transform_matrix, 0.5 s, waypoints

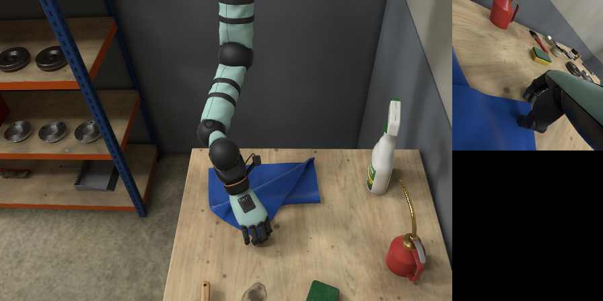R 490 46 16, 1 -1 -100, 82 58 0, 35, tips 15 22 124, 23 71 125, 5 72 125, -13 73 122, -33 73 109. Base. Camera 1078 114 1004, -65 -13 -75, -9 99 -10
matrix: -0.577 0.817 0.006 0.490 0.817 0.577 -0.006 0.046 -0.008 0.001 -1.000 0.016; gripper: 0.035; thumb: 0.015 0.022 0.124; index: 0.023 0.071 0.125; middle: 0.005 0.072 0.125; ring: -0.013 0.073 0.122; little: -0.033 0.073 0.109
base: 0.000 0.000 0.000

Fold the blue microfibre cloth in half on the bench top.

matrix: -0.577 0.817 0.006 0.490 0.817 0.577 -0.006 0.046 -0.008 0.002 -1.000 0.013; gripper: 0.015; thumb: 0.015 0.026 0.124; index: 0.023 0.067 0.125; middle: 0.005 0.068 0.125; ring: -0.013 0.066 0.122; little: -0.032 0.067 0.109
